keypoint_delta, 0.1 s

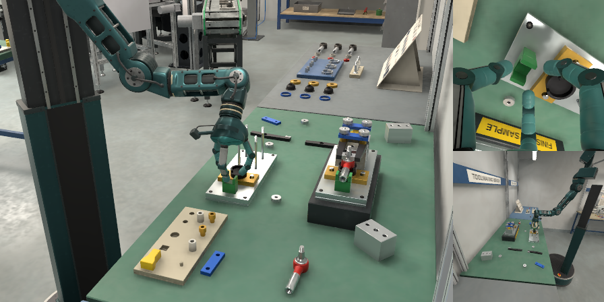R 1 620 1173, 1 100 -2, 35 1 94, 45, tips 0 -32 152, 27 15 152, -26 15 152. Base. Camera 699, -1 43 90, 100 2 0

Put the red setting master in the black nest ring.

R500493500499501496502501504t500500500i500500500m500500500 B500500500
